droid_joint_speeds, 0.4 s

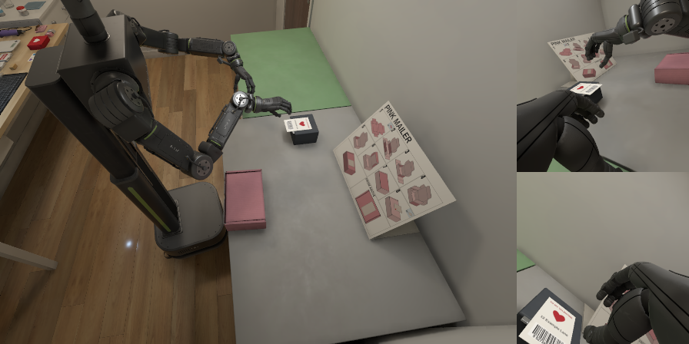R joints 21 9 -39 100 -38 -64 58, 600 -78 170, 58 -11 -81, 79 -16 59, 33, tips 12 17 104, 18 63 105, 4 62 105, -10 63 102, -23 65 92. L joints 32 48 -43 88 107 -58 -34, 483 160 127, -27 -46 -85, -62 75 -21, 74, tips 12 4 104, 17 -83 105, 3 -82 105, -11 -83 102, -23 -82 89. Torso joints 841. Base. Camera 278 -786 867, 15 54 -83, 95 -31 -3

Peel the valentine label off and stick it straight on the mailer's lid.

[-0.09, 0.08, -0.32, -0.45, -0.94, 0.30, 1.00, 0.59, 0.000, 0.000, 0.000, 0.000, 0.000, 0.000, 0.000, 0.000, 0.000, 0.000, 0.000, 0.000, 0.000, 0.000, 0.000, 0.00, 0.00, 0.00, 0.00, 0.00, 0.00, 0.00, 0.09, 0.000, 0.000, 0.000, 0.000, 0.000, 0.000, 0.000, 0.000, 0.000, 0.000, 0.000, 0.000, 0.000, 0.000, 0.000, 0.000, 0.000, 0.000, 0.000]
